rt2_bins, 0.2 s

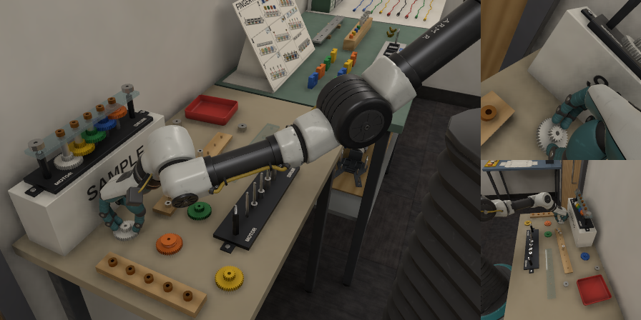R 660 -320 22, 4 -1 -100, 84 -54 4, 27, tips 14 25 124, 24 66 125, 6 67 125, -10 40 66, -21 39 60. Base. Camera 605 302 608, -23 -77 -59, -96 28 0

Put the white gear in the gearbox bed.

0 128 127 127 128 128 128 187 128 126 128 128 126 128 128 127 128 128 128 128 128 128 128 128 128 128
